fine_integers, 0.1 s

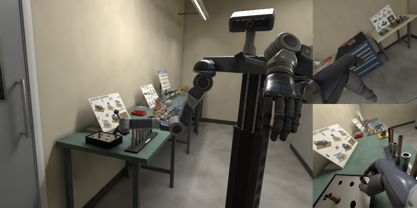R 321 -717 90, 21 -77 -61, -97 -26 0, 11, tips 15 28 124, 16 65 125, 6 44 74, -10 40 66, -21 39 60. L 517 268 416, 13 -4 -99, -89 -45 -9, 96, tips 15 12 123, 21 -106 124, 4 -106 125, -13 -107 122, -28 -104 102. Base. Camera 1027 432 561, -67 -72 -20, -73 68 3
32126,-71710,8951,19208,-14694,9493,1132,1512,2815,12410,1555,6514,12536,596,4381,7392,-1000,3959,6616,-2143,3900,5998,51659,26807,41572,-26419,16347,-2034,9600,1509,1197,12310,2107,-10566,12423,401,-10620,12530,-1252,-10688,12155,-2812,-10439,10221,0,0,0

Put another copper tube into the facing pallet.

32120,-71732,8779,19223,-14695,9502,609,1512,3231,12409,1555,6053,12531,570,4323,7396,-1000,4065,6609,-2063,3897,5966,51654,26804,41559,-26414,16346,-2051,9600,1509,1197,12310,2107,-10566,12423,401,-10620,12530,-1251,-10688,12155,-2812,-10439,10221,-16,-15,-1
